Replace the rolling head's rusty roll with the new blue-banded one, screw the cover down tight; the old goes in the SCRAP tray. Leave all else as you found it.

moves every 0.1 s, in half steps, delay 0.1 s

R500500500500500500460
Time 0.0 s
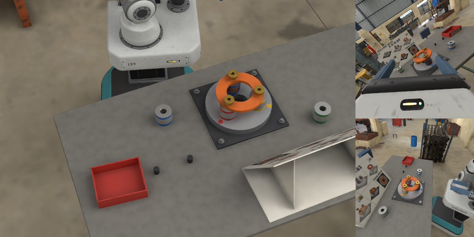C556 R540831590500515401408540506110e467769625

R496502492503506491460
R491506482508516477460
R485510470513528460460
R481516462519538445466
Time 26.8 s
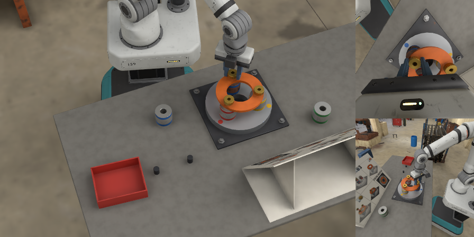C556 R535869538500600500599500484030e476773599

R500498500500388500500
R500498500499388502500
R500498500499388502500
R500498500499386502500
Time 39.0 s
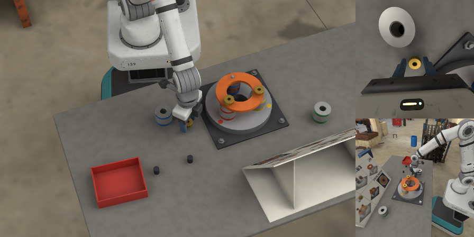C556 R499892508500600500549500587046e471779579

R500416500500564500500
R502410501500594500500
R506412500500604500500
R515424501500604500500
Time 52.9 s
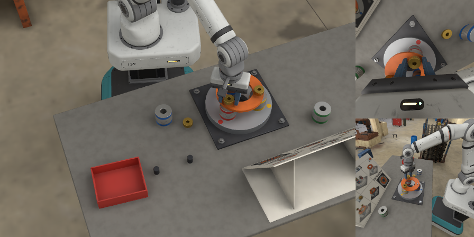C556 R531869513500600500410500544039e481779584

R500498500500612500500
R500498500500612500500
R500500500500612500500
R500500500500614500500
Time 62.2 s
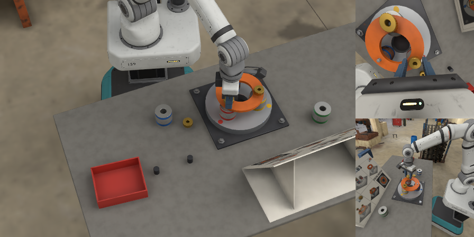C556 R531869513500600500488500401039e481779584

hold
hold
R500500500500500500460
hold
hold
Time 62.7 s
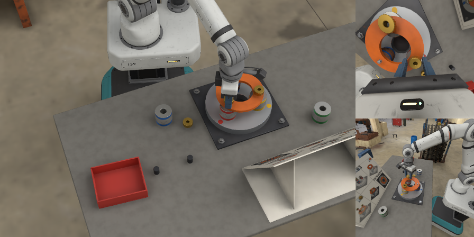C556 R531869513500600500488500401035e481779584

hold
hold
hold
R501498503500474500500
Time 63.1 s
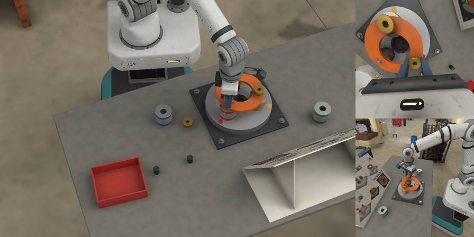C556 R531869513500600500488500401030e481779584

R501498503500430500500
R501498503500398500500
R501498503500388500500
R501498503500386500500
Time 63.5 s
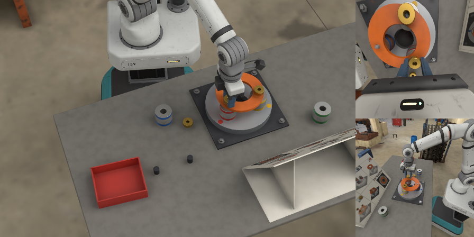C556 R531869513500600500550500413030e481779584

R501498503500386500500
R501498503499386502500
R501498503499386502500
R501498503500386500500
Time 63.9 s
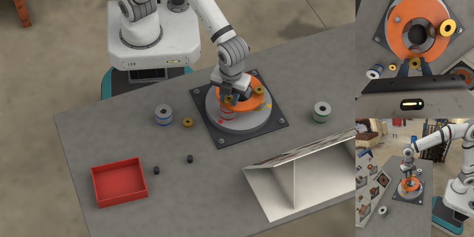C556 R531868513500600500598500479030e481779584

R501498503500386500500
R499498502499386502500
R499498502499386502500
R499498502499386502500
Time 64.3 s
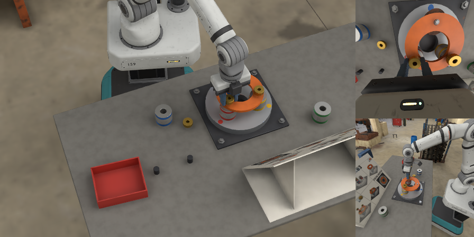C556 R531868513500600500581500559030e481779584

R499498502499386502500
R499498502499386502500
R499498502499386502500
R499498502499386502500
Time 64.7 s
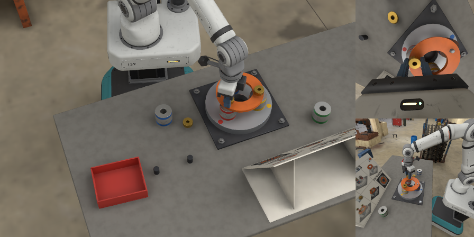C556 R531868513500600501500499600030e481779584

R499498502497386501500
R499498502497386501500
R499498502499386502500
R499498502500386500500
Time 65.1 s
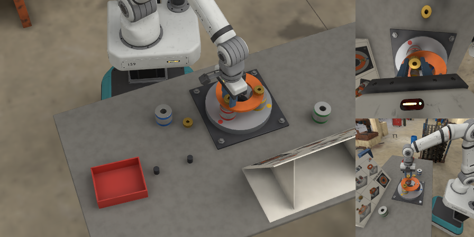C556 R531868513500600500425500566030e481779584

R499498502500388500500
R499498502500388500500
R499498502500388500500
R499498502500412500500
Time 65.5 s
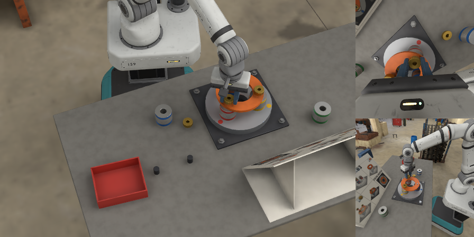C556 R531868513500600500400500500030e481779584

R499498502500456500500
hold
hold
R499498502500502500515
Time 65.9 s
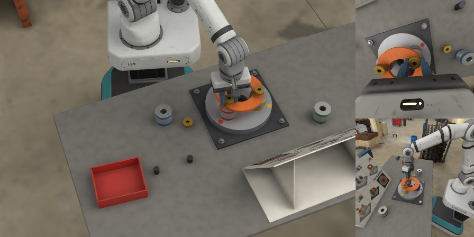C556 R531868513500600500402500480030e481779584

R499498502500502500509
hold
hold
hold
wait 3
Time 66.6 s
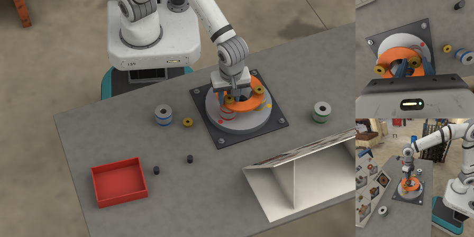C556 R531868513500600500402500481039e481779584

R500500500500508500500
R500500500500546500500
R500500500500588500500
R500500500500608500500
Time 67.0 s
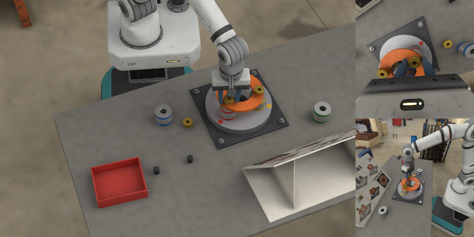C556 R531868513500600500401500514039e481779584

R500500500500612500500
R500500500500612500500
R500500500500612500500
R500500500500612500500
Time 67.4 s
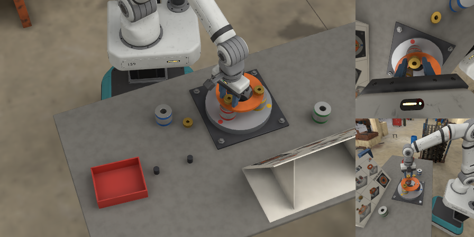C556 R531868513500600500444500583039e481779584

R500500500500612500500
R500500500500614500500
R500498500500614500500
R500498500500612500500
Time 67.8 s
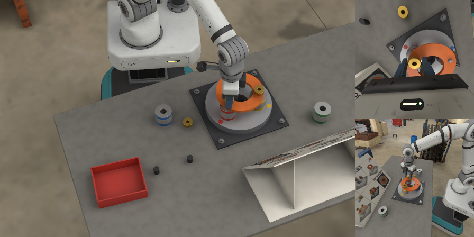C556 R531868513500600500524500597039e481779584

R500500500500612500500
R500500500500612500500
R500500500501612498500
R500500500499612497500
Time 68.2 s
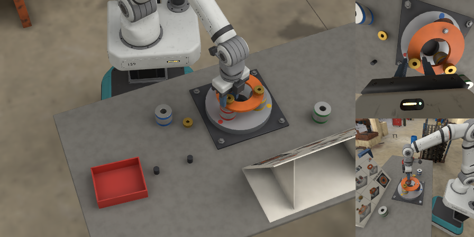C556 R531868513500600500588500547039e481779584

R500500500500612500500
R501498503500612500500
R500500500500612500500
R500498500501612498500
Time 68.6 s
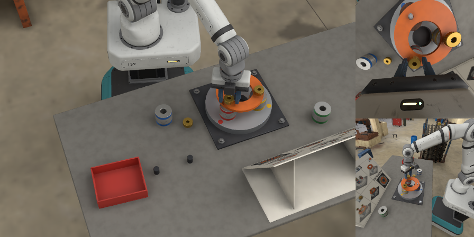C556 R531868513500600500594500466039e481779584

R500500500501614498500
R500500500500614500500
R499500502500612500500
R500500500500612500500
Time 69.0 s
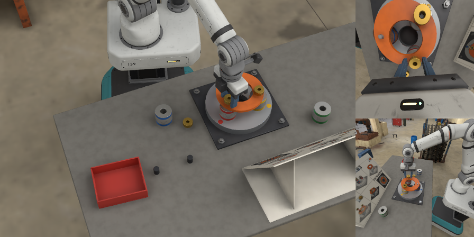C556 R531868513500600500538500407039e481779584

R500498500500604500500
R500498500500566500500
hold
hold
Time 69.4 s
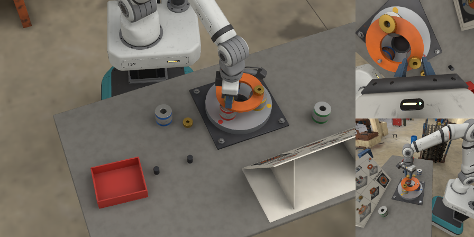C556 R531868513500600500488500401039e481779584

hold
R500500500500500500461
hold
hold
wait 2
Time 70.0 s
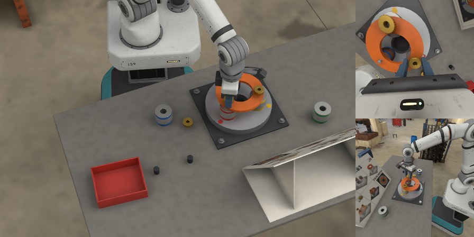C556 R531868513500600500488500401030e481779584

hold
R499500502500476500500
R499500502500430500500
R499500502500398500500
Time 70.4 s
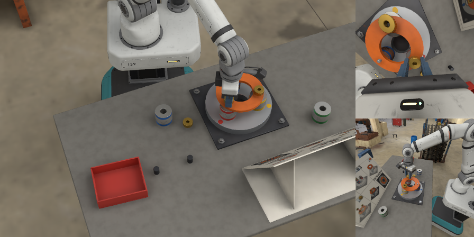C556 R531868513500600500502500400029e481779584

R499500502500388500500
R499500502500388500500
R499500502500388500500
R499500502499388502500
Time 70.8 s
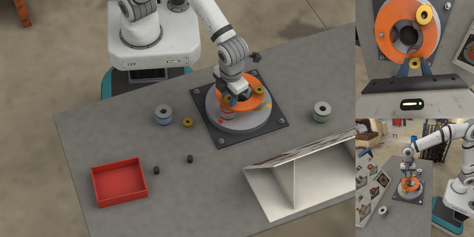C556 R531868513500600500581500441029e481779584

R499500502499386502500
R499500502500386500500
R500500500500388500500
R500500500500388500500
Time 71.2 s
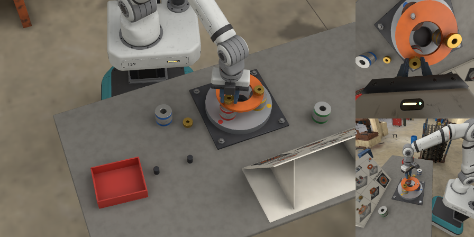C556 R531868513500600500598500521029e481779584

R500500500500388500500
R500500500499388502500
R502500501499388502500
R502500501499388502500
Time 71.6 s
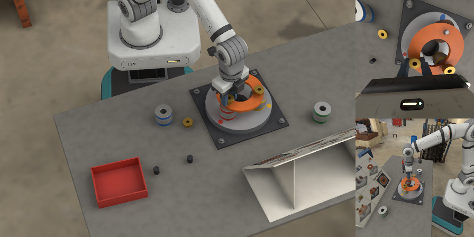C556 R531868513500600500559500581029e481779584

R502500501499386502500
R501500503499386502500
R501500503499388502500
R501500503500388500500
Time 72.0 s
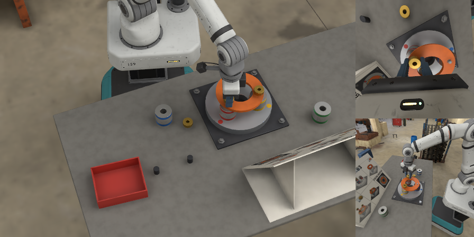C556 R531868513500600500479500598029e481779584

R501500503500386500500
R501500503498386499500
R501500503500388500500
R501500503500388500500
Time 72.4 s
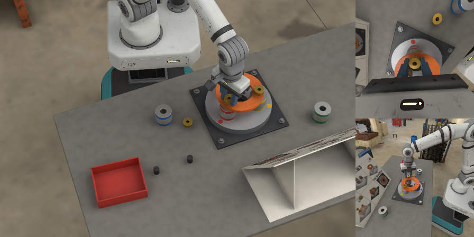C556 R531868513500600500413500550029e481779584

R501500503500388500500
R501498503500412500500
R499492502500456500500
R499490502
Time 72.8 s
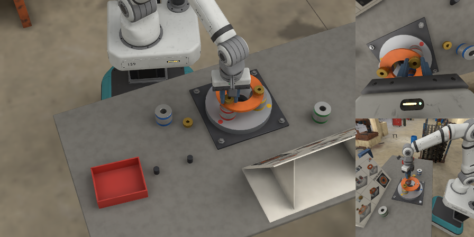C556 R531868513500600500402500482029e481779584

hold
hold
hold
R497476497500508500500
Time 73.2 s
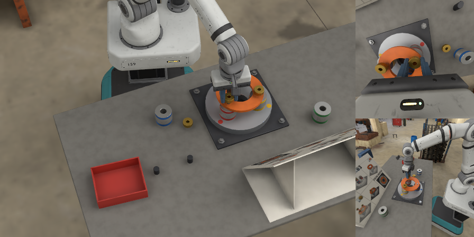C556 R531867513500600500402500481029e481779584

R492458493500522500500
R478460484500552500500
R466476476500582500500
R460488470500596500500
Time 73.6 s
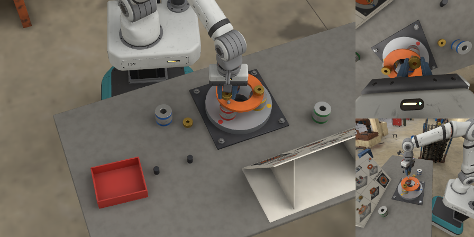C556 R527860510500600500402500517029e478778585

R458496469500598500500
R458500469500598500500
R458500469500598500500
R459502471500598500500
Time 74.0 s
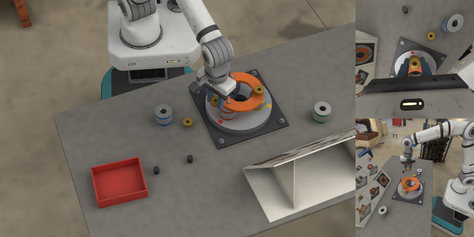C556 R518859503500600500439500579029e476778582

R459506471500600500500
R458514469500600500500
R460524470499596502500
R461544472499592502500
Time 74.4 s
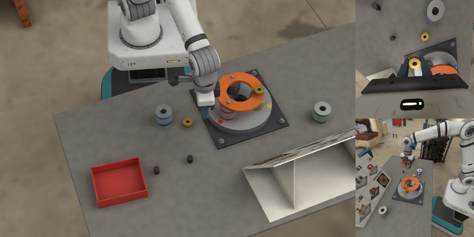C556 R510862496500600500507500600029e474780578

R466564476500582500500
R476582483500554500500
R490592492500526500500
R498590499
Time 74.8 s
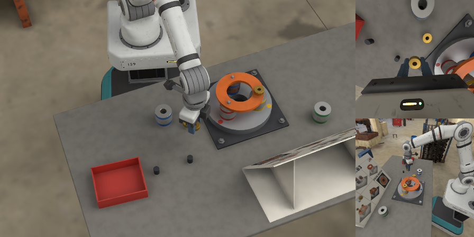C556 R505879492500600501548500588029e474784571

R499578502498502499500
R499556502
R500536500
R500518500
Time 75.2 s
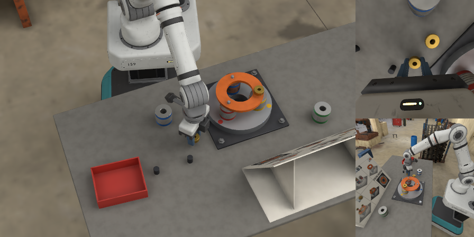C556 R505893492500600500549500587029e476787567

hold
hold
R500502500500500500516
hold
hold
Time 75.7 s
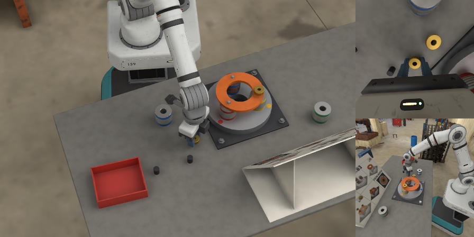C556 R505893492500600500549500587031e476787566

hold
hold
hold
R500486500
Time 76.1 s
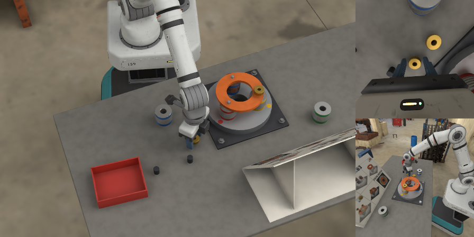C556 R505893492500600500549500587045e476787566

R500464500
R500440500500524500500
R499418502500564500500
R503406503500592500500
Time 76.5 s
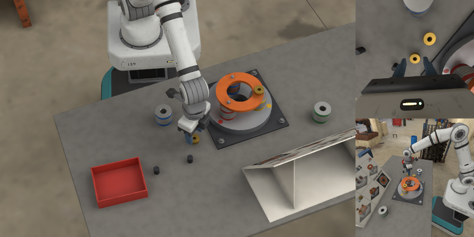C556 R505881492500600500566500575045e474784571

R507406504501600498500
R518416508501602498500
R530428517500604500500
R546446526502604501500
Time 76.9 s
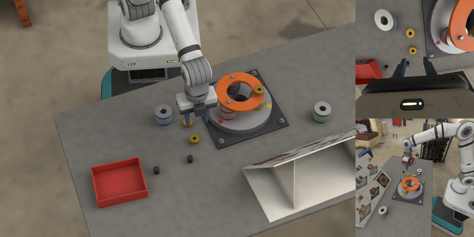C556 R509862495500600499600500499045e473780577

R558462534501604498500
R571476541501604498500
R583488547501602498500
R593496550500602500500
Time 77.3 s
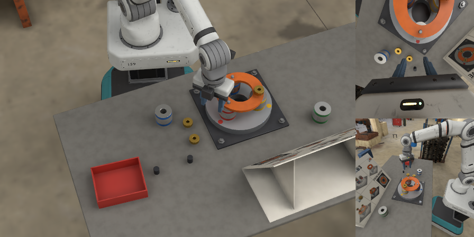C556 R523857503500600500578500437045e478779581

R594500553500604500500
R593500555501604498500
R593500555501604498500
R588506551501598498500
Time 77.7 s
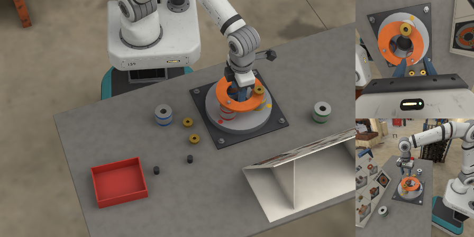C556 R545857517499600500503500400045e485780585

R580514546501586498500
R557526532501564498500
R528538516501532498500
R507546504500510500500
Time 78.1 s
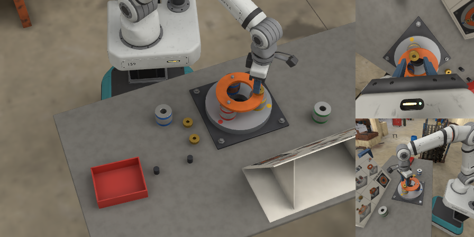C556 R555863522500600500466500406045e491782585

R500544500
R500530500
R500514500
hold
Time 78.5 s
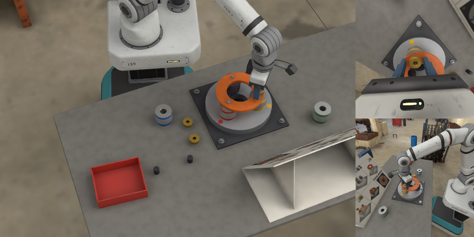C556 R555869522500600500465500406045e492783584

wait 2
R499498502500500500460
R499500502500500500460
R500500500500500500460
hold
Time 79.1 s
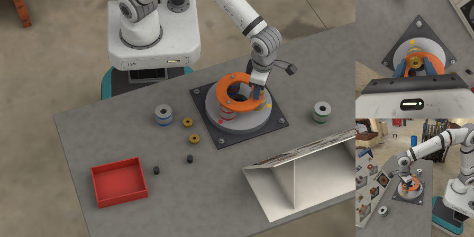C556 R555869523500600500465500406041e492783584

R500500500500500500463
hold
hold
hold
R501500504500476500500
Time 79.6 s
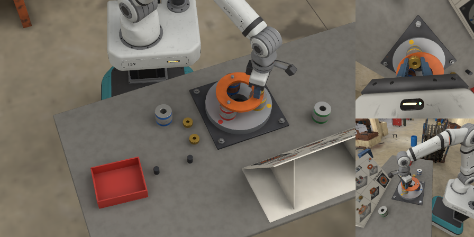C556 R555869522500600500465500406030e492783584

R501498503500432500500
R501498503500398500500
R501498503500388500500
R501498504500386500500
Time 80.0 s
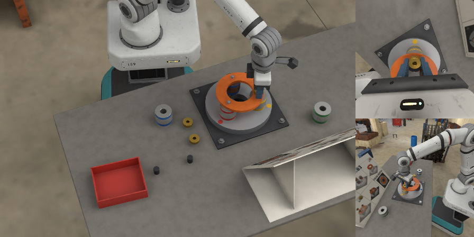C556 R555869522500600500528500404030e492783584

R501498504500386500500
R501498504500386500500
R501498504500386500500
R501498504500386500500
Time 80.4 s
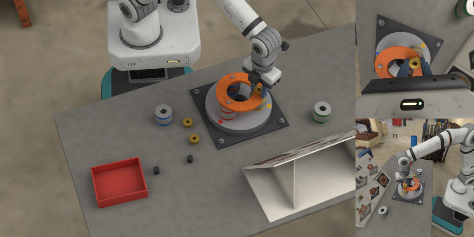C556 R555869522500600500590500456030e492783584

R501498504499386502500
R501498504499386502500
R501498504500386500500
R501498504500386500500
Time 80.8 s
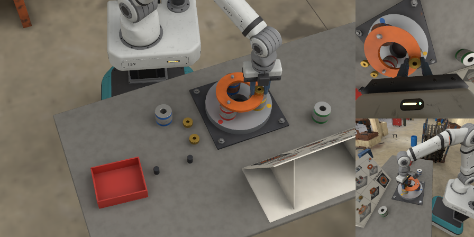C556 R555869522500600500596500528030e492783584

R499498504499386502500
R499498504499386502500
R499498504499386502500
R499498504499386502500
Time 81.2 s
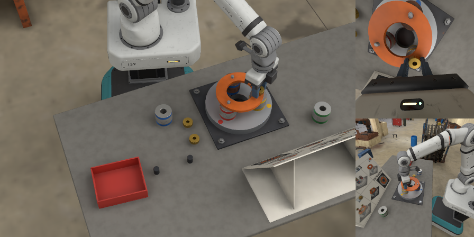C556 R555869522501600500544500590030e492783584

R499498502499386502500
R499498502499386502500
R499498502497386501500
R499498502497386501500
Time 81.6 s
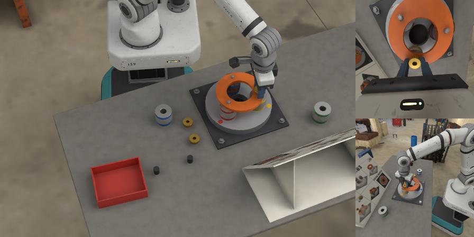C556 R555869522500600501462500593030e492783584

R499498502497388501500
R499498502500388500500
R499498502500388500500
R499498502500388500500
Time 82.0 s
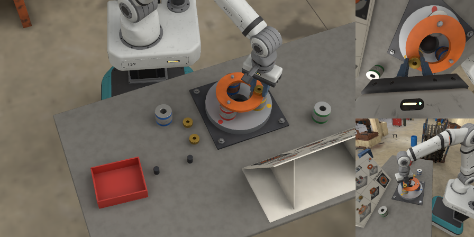C556 R555869522500600500406500534030e492783584

R500498500500386500500
R500498500500412500500
R500498500500458500500
hold
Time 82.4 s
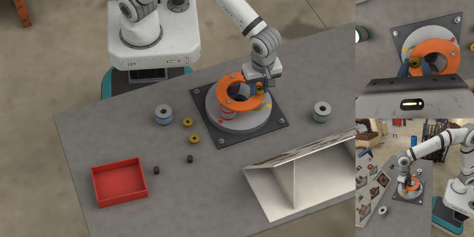C556 R555869522500600500406500465030e492783584

R500500500500498500500
hold
hold
R500500500500500500514
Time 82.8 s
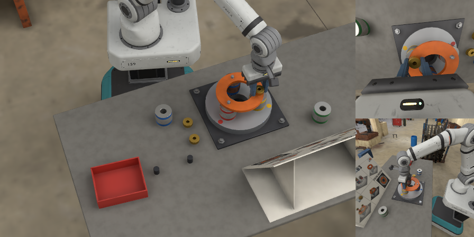C556 R555869522500600500407500463030e492783584

R500500500500500500509
hold
hold
hold
hold
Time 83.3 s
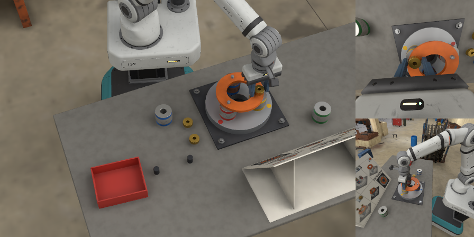C556 R555869522500600500407500463039e492783584

R499498502500526500500
R499498502500570500500
R500500500500600500500
R500500500500610500500
